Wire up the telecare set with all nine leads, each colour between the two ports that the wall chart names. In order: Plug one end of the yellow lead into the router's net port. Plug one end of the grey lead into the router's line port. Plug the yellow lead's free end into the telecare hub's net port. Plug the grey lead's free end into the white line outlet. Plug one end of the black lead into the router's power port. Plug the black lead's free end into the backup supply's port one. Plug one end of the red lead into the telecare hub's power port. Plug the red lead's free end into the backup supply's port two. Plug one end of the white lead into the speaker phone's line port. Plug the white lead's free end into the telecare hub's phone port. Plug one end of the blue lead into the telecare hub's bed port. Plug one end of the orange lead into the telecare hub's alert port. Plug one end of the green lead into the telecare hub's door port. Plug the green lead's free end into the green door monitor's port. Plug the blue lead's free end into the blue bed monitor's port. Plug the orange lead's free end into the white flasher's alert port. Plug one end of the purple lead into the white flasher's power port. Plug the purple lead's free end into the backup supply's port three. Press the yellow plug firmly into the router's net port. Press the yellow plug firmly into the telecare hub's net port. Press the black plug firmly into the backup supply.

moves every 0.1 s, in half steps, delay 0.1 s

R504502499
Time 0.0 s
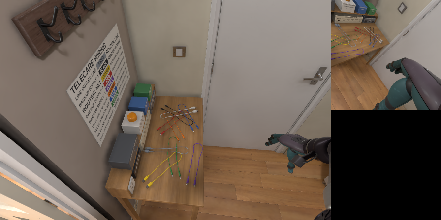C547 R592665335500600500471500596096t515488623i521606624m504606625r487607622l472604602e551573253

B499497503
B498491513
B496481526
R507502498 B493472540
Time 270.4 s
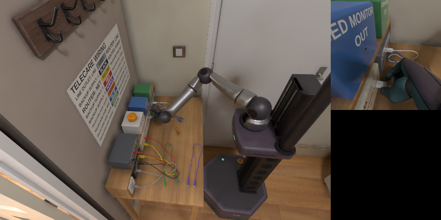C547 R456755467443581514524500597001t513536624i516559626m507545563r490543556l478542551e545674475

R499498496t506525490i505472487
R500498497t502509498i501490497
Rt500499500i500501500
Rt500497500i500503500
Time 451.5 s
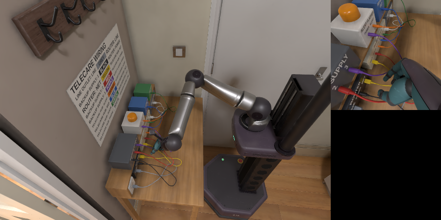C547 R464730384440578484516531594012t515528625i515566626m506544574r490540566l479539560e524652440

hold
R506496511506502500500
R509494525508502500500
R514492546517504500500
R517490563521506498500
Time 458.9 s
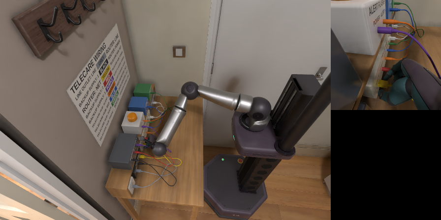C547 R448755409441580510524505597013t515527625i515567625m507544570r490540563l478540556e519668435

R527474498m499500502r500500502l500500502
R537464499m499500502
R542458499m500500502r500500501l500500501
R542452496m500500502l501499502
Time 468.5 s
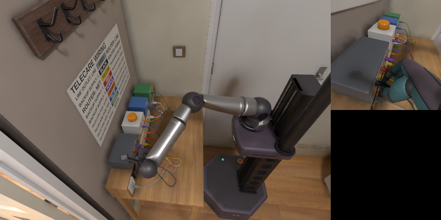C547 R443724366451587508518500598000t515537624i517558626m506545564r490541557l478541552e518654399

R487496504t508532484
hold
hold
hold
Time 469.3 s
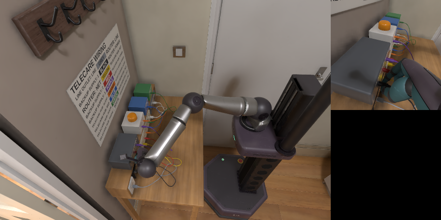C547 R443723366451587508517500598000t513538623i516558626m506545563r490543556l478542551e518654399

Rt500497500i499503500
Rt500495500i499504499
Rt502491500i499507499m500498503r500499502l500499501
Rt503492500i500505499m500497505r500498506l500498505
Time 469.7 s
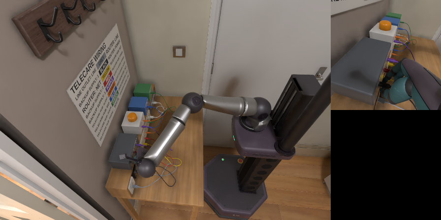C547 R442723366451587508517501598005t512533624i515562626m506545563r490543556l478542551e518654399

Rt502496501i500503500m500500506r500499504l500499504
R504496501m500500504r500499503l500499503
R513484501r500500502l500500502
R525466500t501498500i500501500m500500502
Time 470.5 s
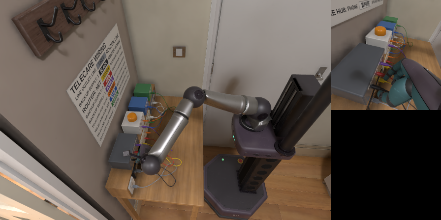C547 R449713365450586508517501599017t515524624i515570625m507543571r490541564l479540558e520648402

R601460536499478496500t500493500i500507500m500500502
R610480547500472494500t500495500i500505500m500501502r500499501l500499501e540434594
R614494554500468494500t500490500i500509500r500499501
R614498554501466493500t500495500i500504500
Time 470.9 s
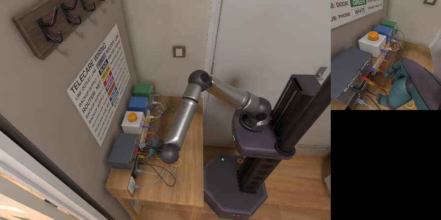C547 R465707370451587501504501600028t515517624i515577625m507543574r490540566l479539559e526634414

R614500554501466493500t500489500i500511500
R614500554501468493500t500496500i500504500
R613500553501468493500t500492500i500508500e567452578
R608500552501470493500
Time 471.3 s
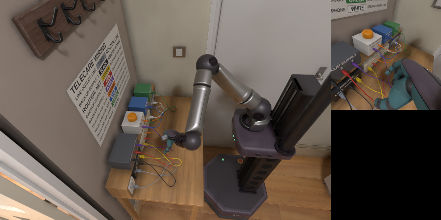C547 R484707379454589493485500599042t515508625i515586626m507544574r490540566l479539560e535624428

R591500544501474493500
R568500533500480494500
R540500519
hold
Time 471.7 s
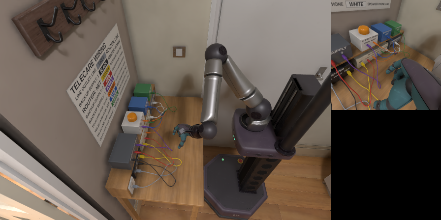C547 R499707385459590487470500596049t515503625i515591626m507544574r490540566l479539560e546618439

hold
R504498501
hold
hold
hold
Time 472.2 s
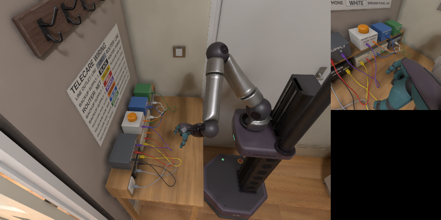C547 R500707386460590486469501595049t515503625i515591626m507544574r490540566l479539560e548617440

hold
hold
hold
hold
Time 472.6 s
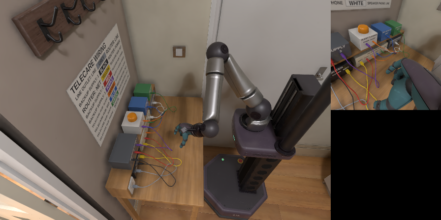C547 R500707386460590486469501595049t515503625i515591626m507544574r490540566l479539560e548617440

hold
hold
hold
hold
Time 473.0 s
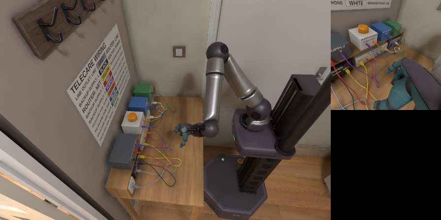C547 R500707386460590486469501595049t515503625i515591626m507544574r490540566l479539560e548617440

done
